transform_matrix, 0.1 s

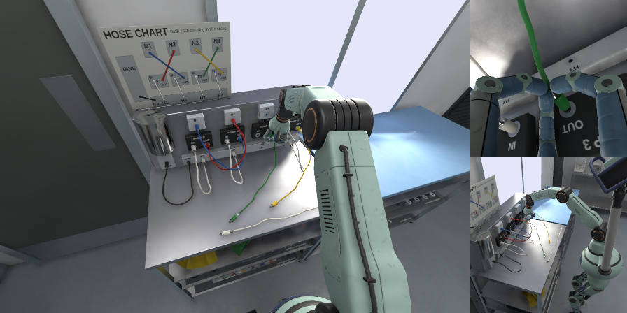R 661 -173 129, 23 1 -97, 83 52 20, 4, tips 0 -11 132, 11 4 132, -8 1 131. Base. Head -15 45. Camera 50 189 696, 68 -18 -71, -26 -97 0
matrix: -0.506 0.832 0.226 0.661 0.855 0.518 0.007 -0.173 -0.111 0.197 -0.974 0.129; gripper: 0.004; thumb: 0.000 -0.011 0.132; index: 0.011 0.004 0.132; middle: -0.008 0.001 0.131
base: 0.000 0.000 0.000
head: -0.262 0.784

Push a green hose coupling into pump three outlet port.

matrix: -0.476 0.789 0.388 0.670 0.859 0.512 0.011 -0.172 -0.190 0.338 -0.922 0.133; gripper: 0.000; thumb: 0.000 -0.006 0.129; index: 0.001 0.001 0.127; middle: -0.002 0.001 0.127
head: -0.264 0.784
